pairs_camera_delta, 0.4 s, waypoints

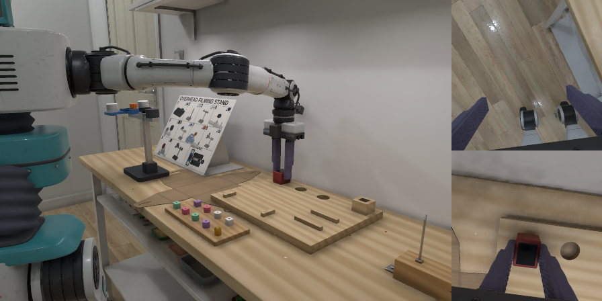R 178 73 1031, 1 97 23, 59 18 -79, 37. L -742 -148 1158, 1 97 23, 96 -7 27, 128. Base. Camera 359, -1 -97 -23

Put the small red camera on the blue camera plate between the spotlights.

R: position x=+0 y=-24 z=-7 grip=-36 | L: position x=+0 y=+0 z=+0
